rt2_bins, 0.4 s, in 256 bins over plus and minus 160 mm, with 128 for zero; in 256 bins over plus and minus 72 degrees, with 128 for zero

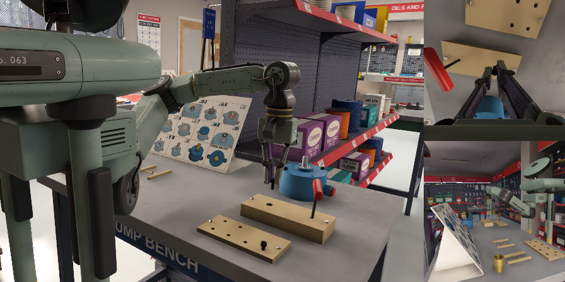R 559 -216 123, 0 0 -100, -18 98 0, 10. Base. Camera -161 -561 399, 78 58 -24, 61 -79 3

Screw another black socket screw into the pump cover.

0 153 128 133 128 128 157 254 128 128 128
